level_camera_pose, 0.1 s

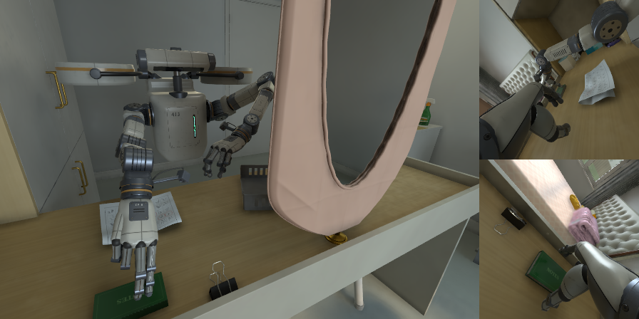R -193 372 346, -18 97 -15, 46 -6 -89, 96, tips 15 -12 123, 24 106 124, 6 107 125, -10 40 66, -21 39 59. L -74 303 657, -26 90 -35, 53 44 73, 44, tips 15 -17 124, 23 -76 126, 7 -77 125, -10 -41 66, -22 -40 59. Camera 438, 1 36 93, 100 -2 0
R452593336482597485546494411096t500500500i500500500m500500500r500500500l500500500 L481576414474590465553544573044t500500500i500500500m500500500r500500500l500500500

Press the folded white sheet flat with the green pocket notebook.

R451596336482597485546494411096i500499500r500500499l499500500
